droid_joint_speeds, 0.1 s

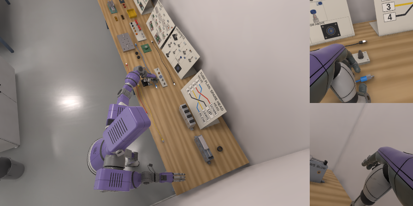R joints -7 1 -12 132 -19 -25 25, 430 -109 131, 74 15 -66, 67 -9 74, 96, tips 15 -12 123, 21 106 124, 4 106 125, -13 107 122. L joints 1 51 63 47 79 -76 -38, 228 690 41, 22 -38 -90, -88 -48 -1, 16, tips 17 -25 107, 17 -68 108, 6 -43 75, -10 -40 66. Torso joints 498. Base. Camera 253 -253 1514, 0 45 -89, 100 5 2

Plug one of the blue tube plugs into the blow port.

[0.00, 0.00, 0.00, 0.00, 0.00, 0.00, 0.00, 0.00, 0.000, 0.000, 0.000, 0.000, 0.000, 0.000, 0.000, 0.000, 0.000, 0.000, 0.000, 0.000, 0.00, 0.00, 0.01, -0.05, 0.01, 0.00, -0.05, 0.83, 0.000, 0.000, 0.000, 0.000, 0.000, 0.000, 0.000, 0.000, 0.000, 0.000, 0.000, 0.000, 0.000, 0.000, 0.000, 0.00]
